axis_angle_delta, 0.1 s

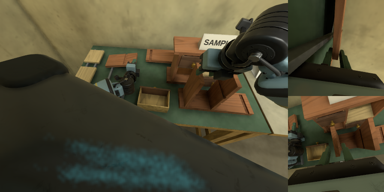R 474 -28 242, 43 19 -88, 38 -93 -2, 36. L 580 342 46, 92 36 -16, 15 6 99, 23. Base. Head 28 58. Camera 124 32 535, 47 25 -85, 47 -88 0

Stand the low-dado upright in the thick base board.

right position: 0.0 0.0 0.0
left position: -0.1 -0.1 0.0; gripper: 0.0
base: 0.0 0.0 0.0
head: 0.2 -0.1
